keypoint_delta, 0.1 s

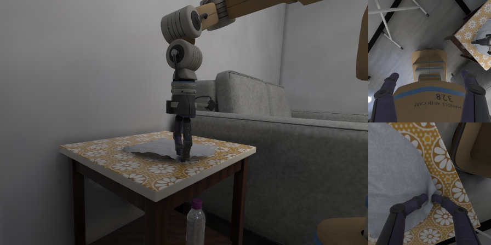R -2 135 476, 0 100 0, 30 0 -95, 8, tips 0 -12 146, 0 13 146. L 92 -268 116, 0 100 0, -9 0 100, 126, tips 0 75 146, 0 -74 147. Camera 650, 0 11 99, 100 -3 0

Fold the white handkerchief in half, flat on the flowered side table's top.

R499502502502499494498499507t500503499i500495498 L500500500
